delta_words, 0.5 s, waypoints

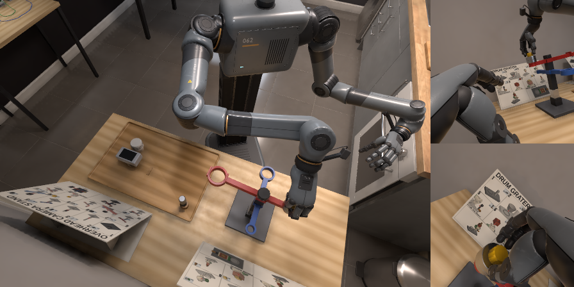R 243 661 190, -2 100 0, -20 0 -98, 38, tips 17 19 124, 26 74 125, 6 74 125, -13 40 66. L 588 768 401, -70 67 -26, 30 60 74, 96, tips 17 13 122, 29 -106 123, 6 -107 125, -18 -107 121. Base. Camera 976, 1 86 51, 100 -1 0

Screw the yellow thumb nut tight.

R left 1 up 1 near 1 ccw 9 close 27t501521496i499487498m500487497r500500498 L right 0 B500500500
